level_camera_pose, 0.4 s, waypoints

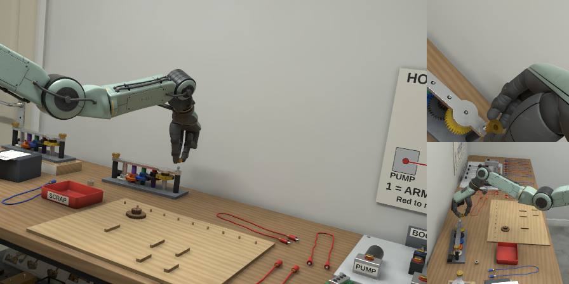R -74 307 1470, -1 100 -1, 26 1 97, 17, tips 20 37 148, 31 74 149, 8 73 149, -14 51 68. Base. Camera 439, 2 17 99, 99 -12 0
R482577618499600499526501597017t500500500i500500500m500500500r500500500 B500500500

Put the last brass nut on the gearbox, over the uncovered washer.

R483579621500600500521500598003t501511497i499496499m500495498
